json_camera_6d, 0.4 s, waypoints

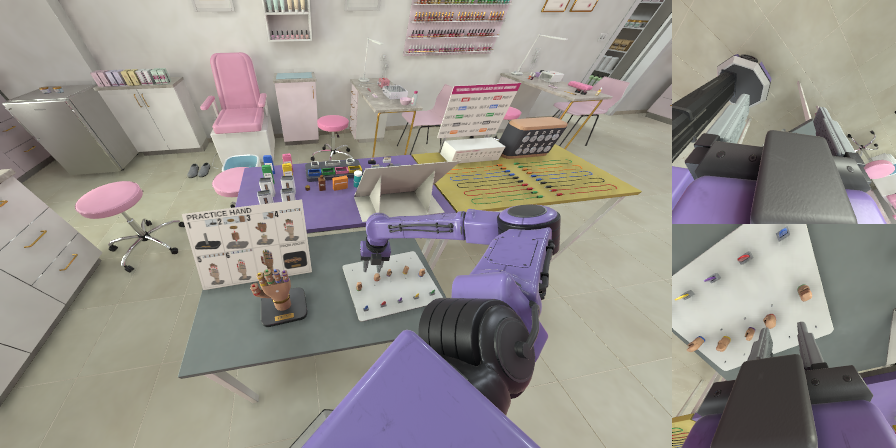R 130 157 821, 0 71 70, -100 -1 2, 38. L -493 439 170, 0 71 71, -75 -46 47, 94. Head -42 45. Camera 800, 0 -71 -71
{"right": {"position": [0.130, 0.157, 0.821], "rotation": [-0.024, 0.705, -0.709, -1.000, -0.014, 0.020], "gripper": 0.038}, "left": {"position": [-0.493, 0.439, 0.170], "rotation": [-0.658, 0.534, -0.531, -0.753, -0.463, 0.468], "gripper": 0.094}, "head": [-0.733, 0.785]}

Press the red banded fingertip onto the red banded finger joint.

{"right": {"position": [0.164, 0.178, 0.859], "rotation": [0.130, 0.703, -0.699, -0.992, 0.094, -0.090], "gripper": 0.038}, "left": {"position": [-0.493, 0.439, 0.170], "rotation": [-0.659, 0.533, -0.530, -0.752, -0.463, 0.469], "gripper": 0.094}, "head": [-0.732, 0.786]}
